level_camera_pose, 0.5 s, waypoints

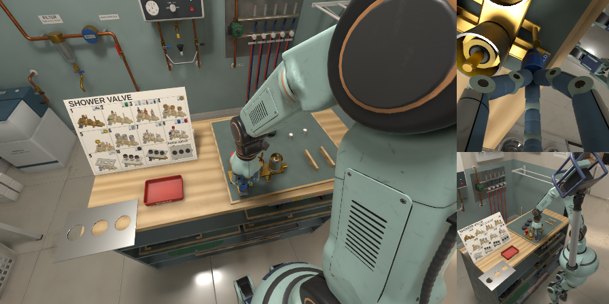R 52 578 332, 0 100 -1, 20 -1 -98, 2, tips 0 -9 145, 8 5 145, -8 4 145. Base. Head -17 52. Camera 669, 0 78 62, 100 0 0
R513644333500600499520499402002t500500500i500500500m500500500 B500500500 E500500

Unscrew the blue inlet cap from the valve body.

R513641333500600499451499413009t500498502i503502502m497502502 E500501
